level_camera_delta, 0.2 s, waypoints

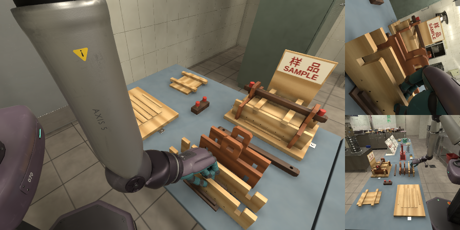R 90 415 210, 50 85 -16, 61 -21 76, 8, tips 15 35 124, 23 58 125, 6 58 125, -9 40 59, -21 39 54. Base. Camera 487, 0 67 74, 100 0 0

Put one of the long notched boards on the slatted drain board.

R492465512500500500492t502514496i499493498m500493497r500501498l500501499 B500500500
